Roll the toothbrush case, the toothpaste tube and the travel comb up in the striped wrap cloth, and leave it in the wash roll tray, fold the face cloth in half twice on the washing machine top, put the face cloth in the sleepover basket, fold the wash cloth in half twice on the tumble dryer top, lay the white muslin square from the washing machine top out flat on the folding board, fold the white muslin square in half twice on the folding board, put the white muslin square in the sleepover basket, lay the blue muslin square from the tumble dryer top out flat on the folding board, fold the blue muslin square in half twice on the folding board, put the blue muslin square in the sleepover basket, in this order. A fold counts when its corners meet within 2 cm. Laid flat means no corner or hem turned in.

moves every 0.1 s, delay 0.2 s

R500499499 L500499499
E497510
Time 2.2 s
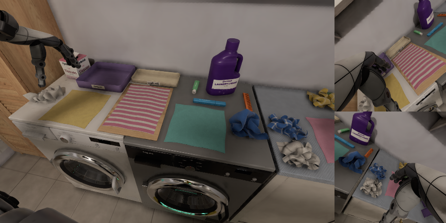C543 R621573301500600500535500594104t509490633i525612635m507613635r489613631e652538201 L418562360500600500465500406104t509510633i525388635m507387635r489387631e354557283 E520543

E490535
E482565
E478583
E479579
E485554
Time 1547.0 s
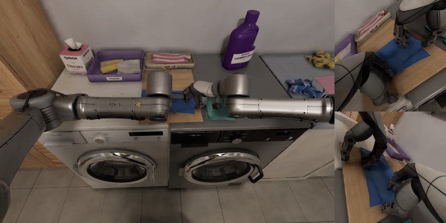C549 R528630375485598516430478568039t514524634i525579635m507579635r489579631e626567303 L498630361501599485500485401040t514477634i525421635m507421635r489421631e411583322 E500549

R500491501497511499500t500498500 L500483497499510500500i500499500
R500495501498511498500t500501500i500501500m500501500 L500489494499512500500t500502500m500498500r500498500
R500498501498511498500 L501492493499514500500i500501500
R501498502497512498500 L501493494499515500500t500502500m500498500r500498500
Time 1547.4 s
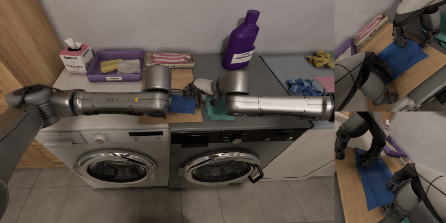C549 R529627376487598514437481575043t514520634i525579635m507579635r489580631e625567303 L498625360498599484491484402042t514478634i525418636m507421635r489420631e409579323 E500549

R502499502497512498500 L501494494498515500500
R501499502497512498500m500501500r500501500 L501493493498515500500t500502500i500499500m500498500r500498500
R501498502498512498500 L501493492499515500500
R501498502498512498500t500499500i500501500 L501494493499515500500
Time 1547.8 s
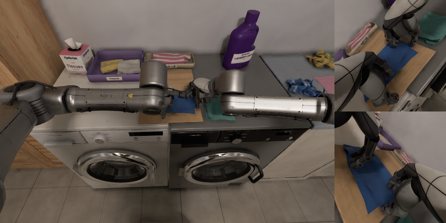C549 R530627377492599511450486586042t514522635i525580635m507580635r489580631e623569305 L499623358494598483471482406045t514480634i525419636m507419635r489418631e407576323 E500549

R501499502497511498500 L501494493499515501500t500501500i500498500m500499500r500499500
R501499502497510498500 L501494493498514500500t500501500r500499500e497488502
R501499501498507498500 L500496496499509500500
L499498498
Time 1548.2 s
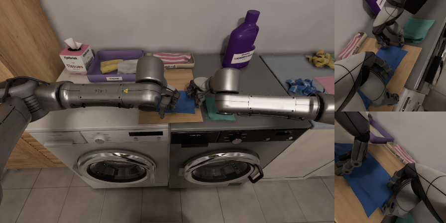C549 R530627378496600508466491593043t514521635i525580636m507580635r489581631e620570307 L500620355490598484451481415048t513481634i525417636m507417635r488417631e404573323 E500549

hold
hold
hold
Lt501493501i500489500m500495501r500499500
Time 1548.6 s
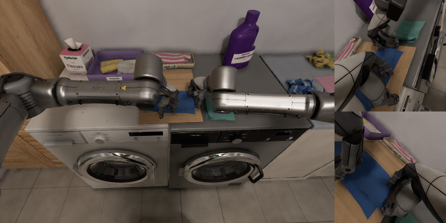C549 R531627378498600507471493596044t514521635i525581636m507580635r489581631e619570309 L500620354488598484444480419049t513482634i525416636m507417635r488416631e403570323 E500549

Lt506463497i502466495m500478503r499486501
Lt512437485i503443480m499452497r497461497
Lt515428469i503449474m498437483r494441483
Lt511448469i501471481m498450478r494451478
Lt506474480i500489491m499473483r496475484
